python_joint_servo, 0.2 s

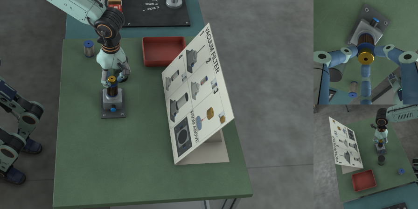R joints 4 33 69 1 68 153, 581 -36 142, 0 1 -100, -92 -39 0, 33, tips 0 -25 146, 21 13 146, -21 12 146. Torso joints 219. Camera 925 -907 1201, -12 60 -79, 96 28 6
arm.servo_j([0.066, 0.580, 1.206, 0.023, 1.182, 2.670])
arm.gripper.move(0.033)
arm.move_thumb(0.000, -0.025, 0.146)
arm.move_index(0.021, 0.013, 0.146)
arm.move_middle(-0.021, 0.012, 0.146)
torso.move(0.219)

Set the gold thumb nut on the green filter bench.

arm.servo_j([0.066, 0.579, 1.206, 0.022, 1.181, 2.705])
arm.move_middle(-0.021, 0.013, 0.146)
